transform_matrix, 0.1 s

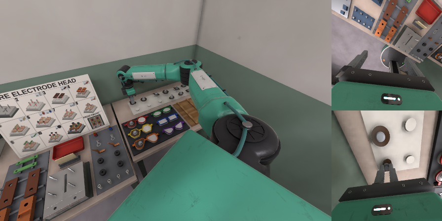R 693 -393 29, 0 -1 -100, -94 35 0, 14. L 478 249 291, 0 0 -100, 0 -100 0, 110. Base. Head -49 45. Camera 108 -62 582, 45 -53 -71, -76 -65 0
right matrix: -0.350 -0.937 -0.003 0.693 -0.937 0.350 -0.008 -0.393 0.008 0.000 -1.000 0.029; gripper: 0.014
left matrix: 1.000 0.001 -0.002 0.478 0.001 -1.000 0.000 0.249 -0.002 0.000 -1.000 0.291; gripper: 0.110
base: 0.000 0.000 0.000
head: -0.862 0.793

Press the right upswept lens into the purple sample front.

right matrix: -0.342 -0.940 -0.004 0.690 -0.940 0.342 -0.007 -0.393 0.008 0.001 -1.000 0.047; gripper: 0.000
left matrix: 1.000 0.001 -0.001 0.478 0.001 -1.000 0.000 0.249 -0.001 0.000 -1.000 0.291
